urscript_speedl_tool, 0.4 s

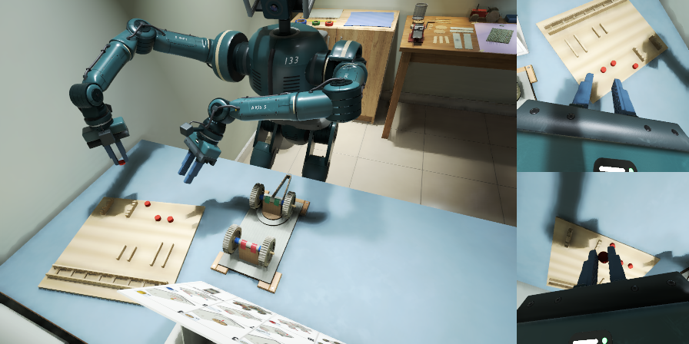R -472 549 668, 4 99 -9, 90 0 45, 17. L -252 550 580, -59 71 -39, -55 0 84, 32. Base. Camera 712, -6 69 72, 100 9 0

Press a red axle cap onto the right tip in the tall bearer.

speedl(in_tool([0.000, 0.000, 0.000, 0.00, 0.00, 0.00]), a=5) # right
rq_move(255) # right
speedl(in_tool([0.012, 0.038, 0.131, 0.00, 0.00, 0.00]), a=5) # left
rq_move(182) # left
set_base([0.000, 0.000, 0.000])
